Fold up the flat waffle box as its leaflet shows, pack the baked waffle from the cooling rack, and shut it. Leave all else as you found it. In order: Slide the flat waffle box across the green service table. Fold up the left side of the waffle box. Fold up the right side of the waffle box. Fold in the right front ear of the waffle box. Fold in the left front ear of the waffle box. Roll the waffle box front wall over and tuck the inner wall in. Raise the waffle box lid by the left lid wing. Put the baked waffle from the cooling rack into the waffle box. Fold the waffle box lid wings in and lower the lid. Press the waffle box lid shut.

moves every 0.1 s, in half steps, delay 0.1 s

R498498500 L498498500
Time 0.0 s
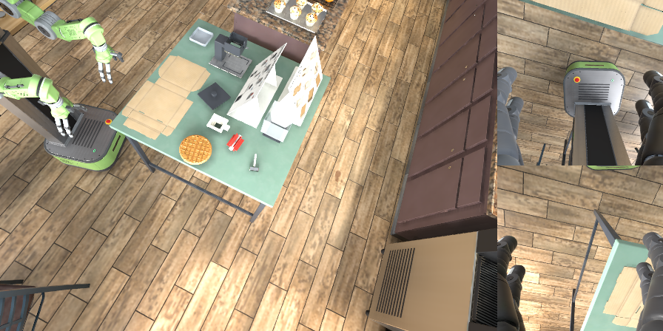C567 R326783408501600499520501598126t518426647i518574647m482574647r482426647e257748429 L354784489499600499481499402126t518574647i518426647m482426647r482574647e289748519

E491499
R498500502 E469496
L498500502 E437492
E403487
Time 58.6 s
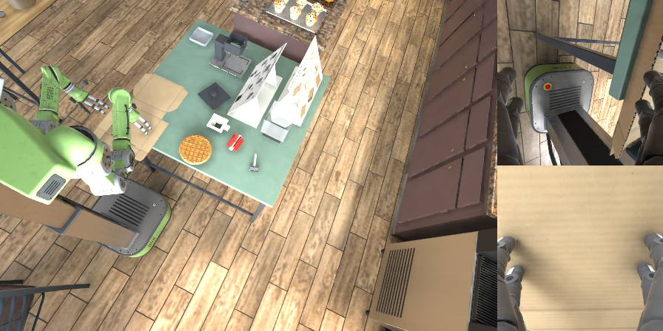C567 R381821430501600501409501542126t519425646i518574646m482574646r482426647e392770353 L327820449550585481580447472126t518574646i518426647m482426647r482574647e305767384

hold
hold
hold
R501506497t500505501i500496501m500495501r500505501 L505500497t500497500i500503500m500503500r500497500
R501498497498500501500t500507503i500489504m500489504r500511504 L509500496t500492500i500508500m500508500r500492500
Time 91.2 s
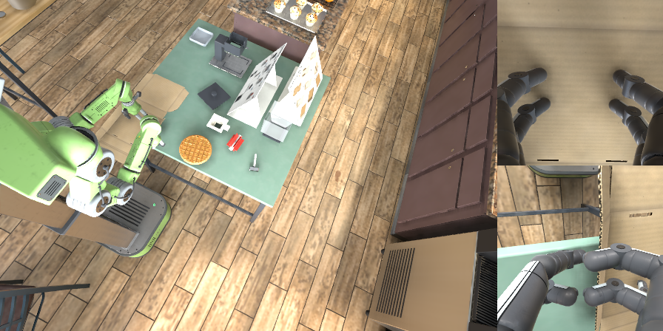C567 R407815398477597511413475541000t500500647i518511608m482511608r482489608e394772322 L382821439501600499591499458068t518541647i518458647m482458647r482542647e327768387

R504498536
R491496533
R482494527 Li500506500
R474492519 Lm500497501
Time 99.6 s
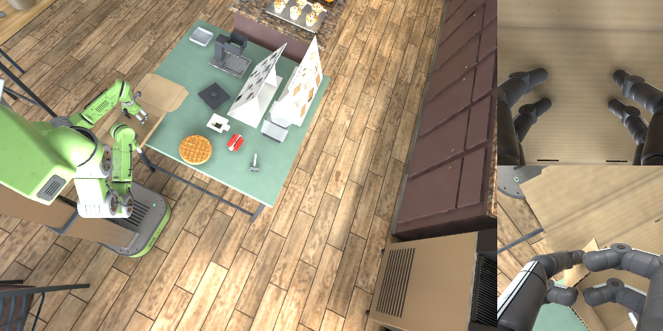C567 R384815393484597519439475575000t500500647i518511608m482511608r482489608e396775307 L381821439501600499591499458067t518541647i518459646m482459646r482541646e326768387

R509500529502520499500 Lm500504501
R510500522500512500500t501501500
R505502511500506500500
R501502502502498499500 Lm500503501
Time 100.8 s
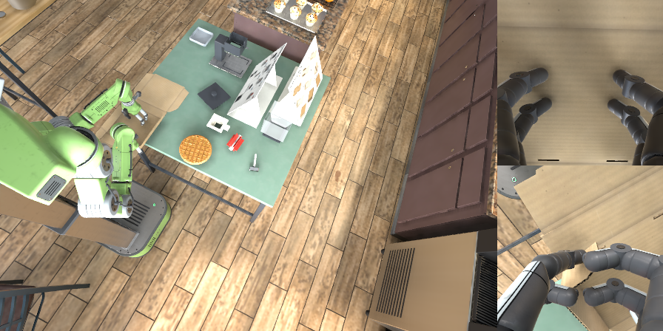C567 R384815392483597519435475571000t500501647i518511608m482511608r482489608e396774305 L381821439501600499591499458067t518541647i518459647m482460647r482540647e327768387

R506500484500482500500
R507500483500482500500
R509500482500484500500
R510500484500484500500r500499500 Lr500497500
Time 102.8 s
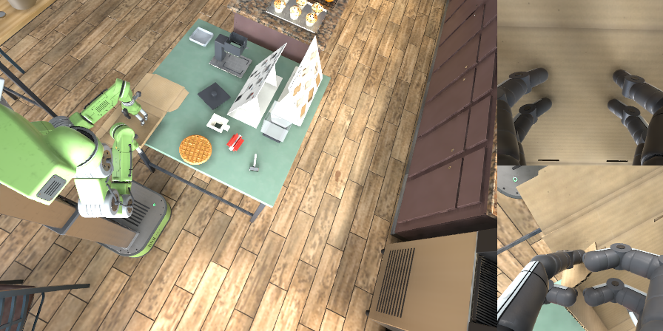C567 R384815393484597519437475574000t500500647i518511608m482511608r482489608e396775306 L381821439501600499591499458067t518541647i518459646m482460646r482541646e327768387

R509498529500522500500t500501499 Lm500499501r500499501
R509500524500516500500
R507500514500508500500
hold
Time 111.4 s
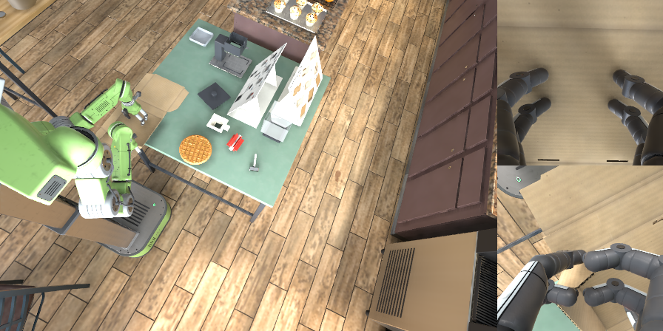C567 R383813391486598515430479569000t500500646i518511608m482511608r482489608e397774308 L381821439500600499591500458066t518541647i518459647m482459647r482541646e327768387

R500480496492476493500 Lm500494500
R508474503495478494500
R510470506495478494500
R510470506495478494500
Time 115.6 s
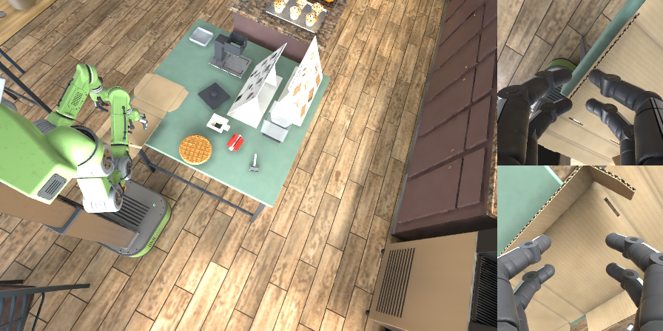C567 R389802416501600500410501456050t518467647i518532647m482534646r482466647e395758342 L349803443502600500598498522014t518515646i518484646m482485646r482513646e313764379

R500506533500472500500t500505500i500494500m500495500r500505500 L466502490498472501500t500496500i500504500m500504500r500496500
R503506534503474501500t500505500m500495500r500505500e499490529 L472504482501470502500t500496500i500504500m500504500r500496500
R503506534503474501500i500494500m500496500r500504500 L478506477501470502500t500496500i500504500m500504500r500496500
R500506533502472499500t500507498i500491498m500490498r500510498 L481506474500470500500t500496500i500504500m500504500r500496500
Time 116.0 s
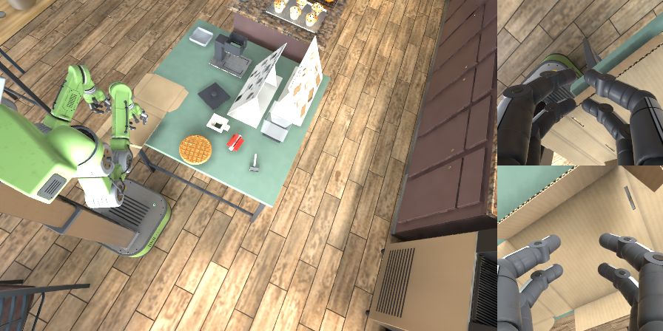C567 R389803424500600500421500438036t518474647i518527647m482527647r482473647e394756349 L343804440501600500591499542004t518509646i518489646m482489646r482509646e310765375

R499506531502472499500t500501500i500498500m500498500r500502500 L481508474498470501500t500495500i500505500m500505500r500496500
R499506531503474501500 L479508475498470501500t500496500i500505500m500505500r500496500
R500506533503474501500 L477508475500472500500t500497500i500505500m500505500
R499508531500474500500 L479506475500472500500t500493497i500510496m500510496r500490496
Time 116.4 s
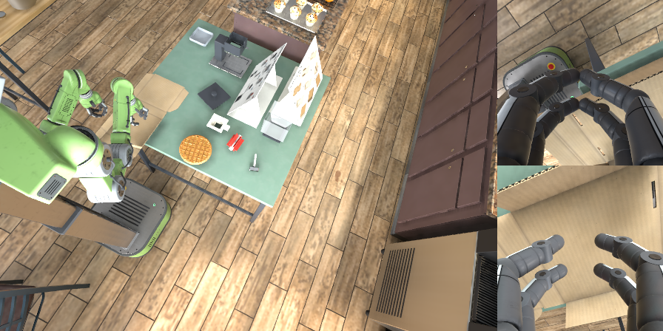C567 R389805431500600501435501424032t518476647i518524647m482524646r482476646e394755355 L339805435502600500579499561000t518506647i518492647m482493647r482506647e307767369

R500510527500474500500 L479506475500470500500t500484491i500523487m500523487r500477487
R501514520502480499500 L480506476500470500500t500475485i500534477m500534477r500465477
R502520513502486499500 L483510477498470501500t500474483i500536474m500536474r500463473
R500522509503490501500 L488514479499474503500r500464474
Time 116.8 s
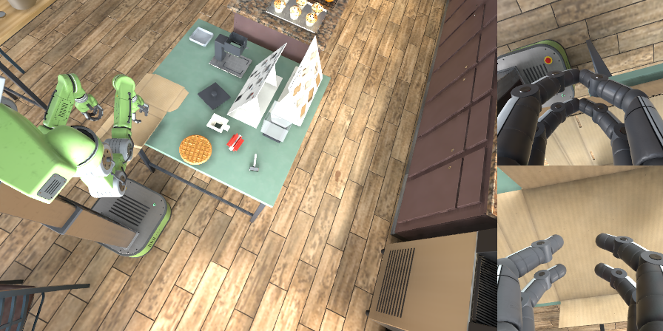C567 R389808436500600500448501415033t518476647i518524647m482524646r482476646e394754360 L334807430502600500564499577000t518504646i518494646m482494646r482504646e305769364

R500524504503492501500 L492518484501478502500t500475484
R502526504502492499500 L495524485500480500500i500536475
R502524504500492500500 L497528488500482500500
R501526502500492500500 L497528490500482500500
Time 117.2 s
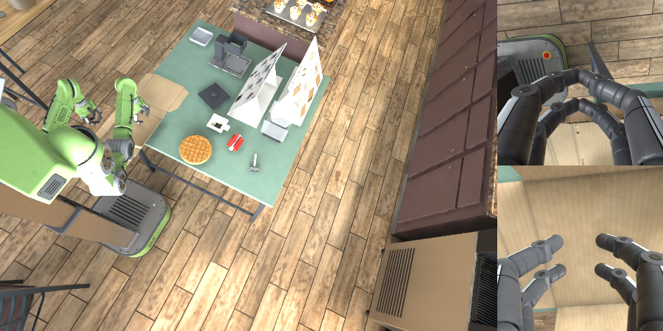C567 R389814437500600501453501412033t518476647i518524647m482524646r482476647e394756361 L333812427501600501551499586000t518503646i518494646m482495646r482504646e303773360

R502526504501490502500 L497526490500482500500
R503518501 L498520492500486500500
R502508499
R501502497502498499500 L500502496500498500500
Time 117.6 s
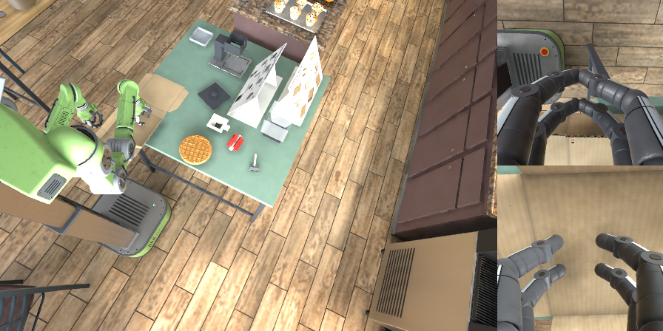C567 R390818438499600501457500410033t518476647i518524647m482524646r482476647e394758361 L333816426501600501542499591000t518503646i518494646m482495646r482504646e303775359

hold
hold
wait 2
R501496497
R500496496
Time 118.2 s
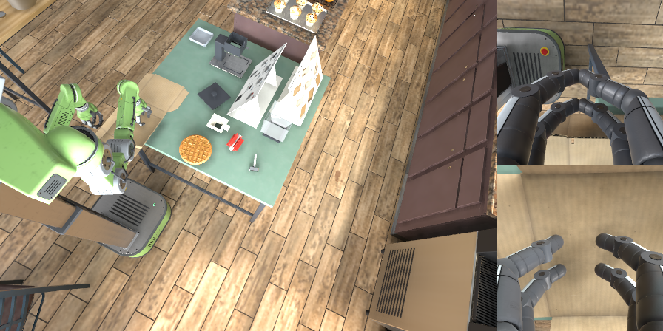C567 R390818438500600501458501409033t518476647i518524647m482524646r482476647e394758361 L333817426501600500542499591000t518503646i518494646m482495646r482504646e302775358

hold
hold
hold
R502500499 L502500499
R502504499
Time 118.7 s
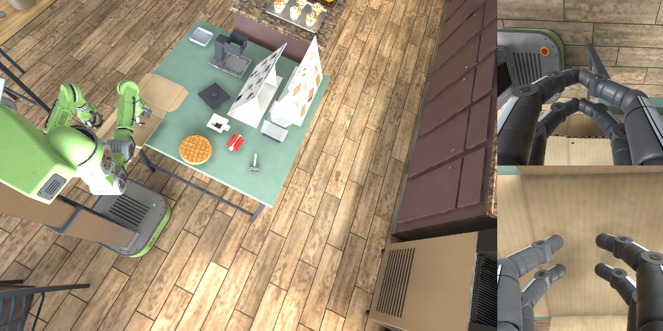C567 R390818438500600501458501409033t518476647i518524647m482524646r482476647e394758361 L333816426501600500542499591000t518503646i518494646m482495646r482504646e303775359

R501508497
R499510498
R499510498
R499508498
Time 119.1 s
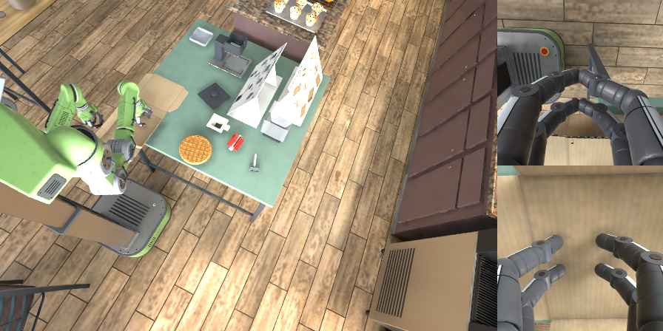C567 R390820438500600501458501409033t518476647i518524647m482524646r482476647e394759361 L333817426501600500542499591000t518503646i518494646m482495646r482504646e303775359

R501508497
R501510497
hold
hold
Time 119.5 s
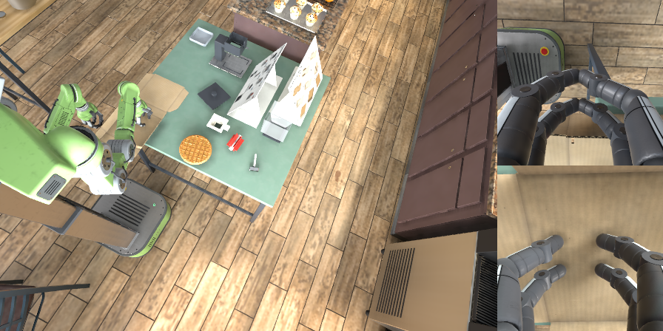C567 R390820438500600501458501409033t518476647i518525646m482524646r482476646e394759361 L333817426501600501542499591000t518503646i518494646m482495646r482504646e303775359

hold
R502510499
R504510505
R508508512
R511508519
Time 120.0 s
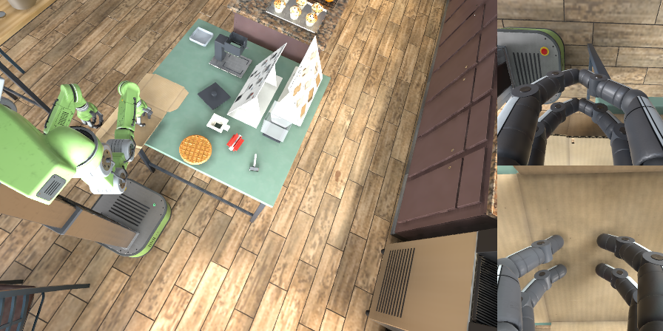C567 R390820439500600501458501409036t518476647i518527647m482525646r482476646e394758363 L333816426501600501542499591000t518503646i518494646m482495646r482504646e303775359

R514508524i500495500
R514508524i500494500
R513508523502500499500i500493500
R513508523i500492500
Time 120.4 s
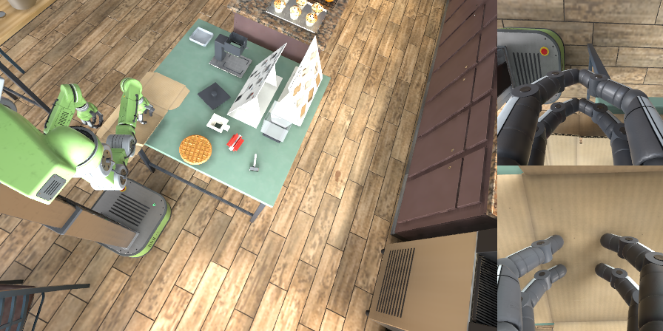C567 R392820443500600500458500409038t518476647i518529647m482525646r482476646e395757367 L333817426501600501542499591000t518503646i518494646m482495646r482504646e303775359

R513508523i500491500
R514508524i500491499
R516508524i500491499
R515508522i500491499r500499501
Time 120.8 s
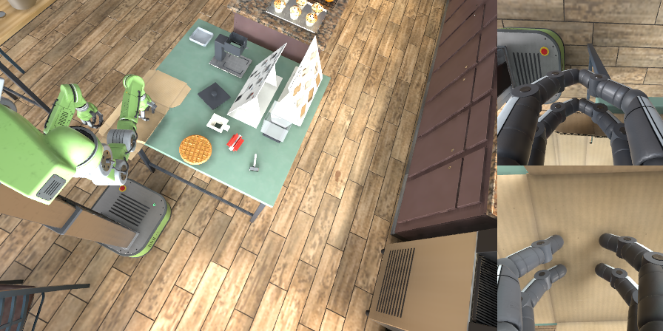C567 R394820448500600500458500409035t518476647i518527647m482525646r482476646e395755372 L333817426501600501542499591000t518503646i518494646m482495646r482504646e303775359

R510508515
R507508510i500495500r500496501
Ri500497500r500495502
Rr500494502
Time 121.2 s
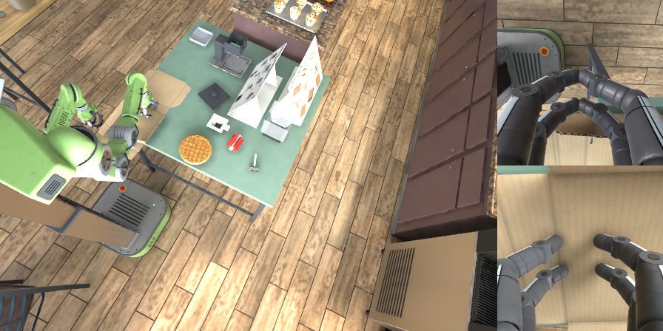C567 R396820452500600501458501409029t518476647i518520646m482525646r482478646e396754376 L333817426501600501542499591000t518503646i518494646m482495646r482504646e303775359

Ri500500501
Ri500501501r500494502
Ri500502501r500493502
R503514496i500503501
R503518496r500493502
R502522495i500504501r500492502
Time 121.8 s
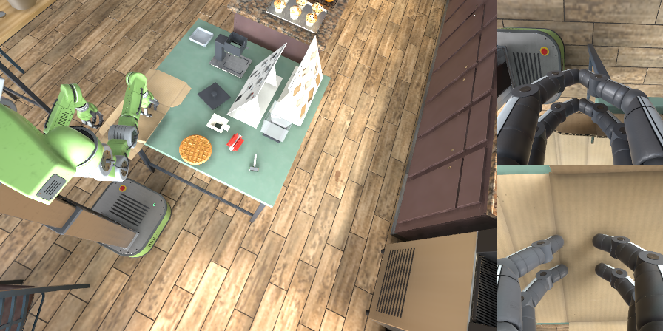C567 R396820453500600502458501409029t518476647i518521646m482525646r482478646e396754376 L333816426501600501542499591000t518503646i518494646m482495646r482504646e303775359

hold
R502524495i500505501
Ri500506502r500491502
R502524495i500506502m500499501r500490502
Ri500507502
Rr500489502
Rt500498500i500508502
Ri500509502 L499500498
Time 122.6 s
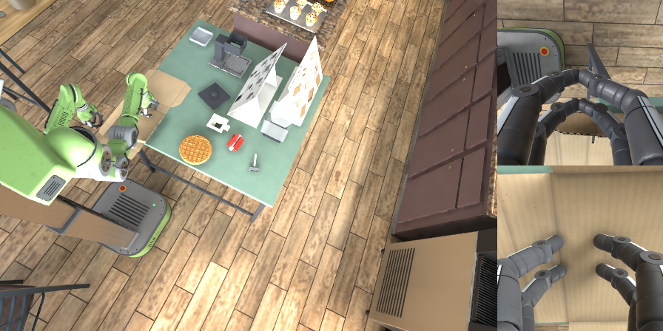C567 R396820453500600502458502409029t518476646i518521646m482525646r482476646e396754376 L333816425501600501542499591000t518503646i518494646m482495646r482504646e303775359

R502526495t500498501i500509503 L495496480
Ri500510503m500498501 L495494462
Ri500510503 L508496461
Ri500510503r500492502 L523500469
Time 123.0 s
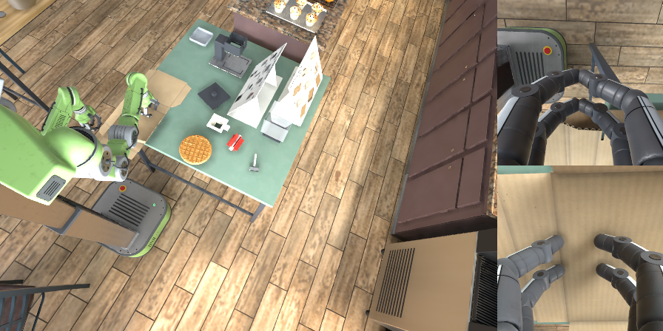C567 R397820453500600502458502409030t518476646i518522646m482526646r482474646e396754376 L332816420501600501542499591000t518503646i518494646m482495646r482504646e301775355

Rt500498501i500511503 L535502472
Rm500497501r500493502 L540502468
Rt500497501i500512503 L539500470
Rr500493502 L538500477
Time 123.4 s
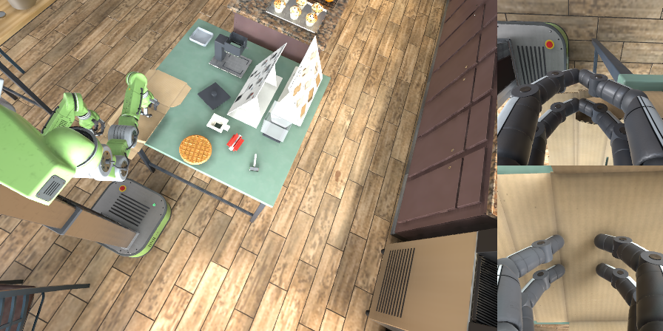C567 R396820453500600502458502409031t518476647i518523646m482525646r482474647e396754376 L340816412501600501542499591000t518503646i518494646m482495646r482504646e296775354

Ri500512503r500494502 L542500491
R502526495m500497501 L546500503
Ri500513503m500497501 L544500512
Rr500495502 L541500520
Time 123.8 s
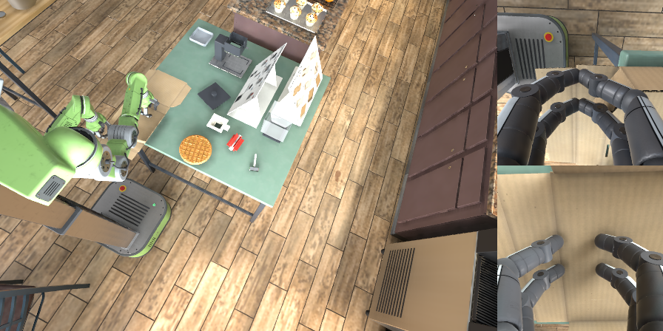C567 R396820453500600502458502409032t518476647i518523646m482525647r482474647e396754376 L348815411501600501542499591000t518503646i518494646m482494646r482504646e297776358

Ri500513503 L537502527
Ri500513503m500496501 L533502531
R501526493r500495501 L526500532
Ri500513503 L521500530e521496521
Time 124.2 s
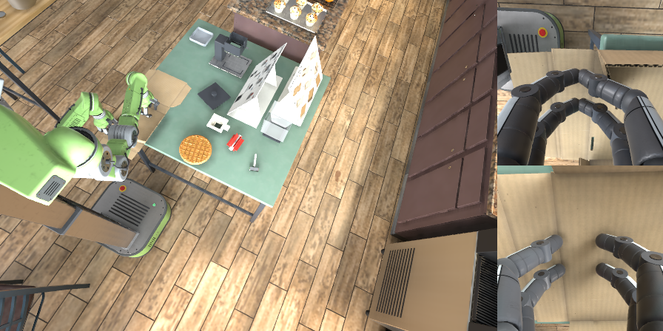C567 R397820453499600502458502409034t518475647i518524646m482525647r482474647e396754376 L355816416501600501542499591000t518503646i518494646m482494646r482504646e303776364

Rm500496500 L511500519
Rm500496500r500496501 L503502507
Rt500499500 L501502502
hold
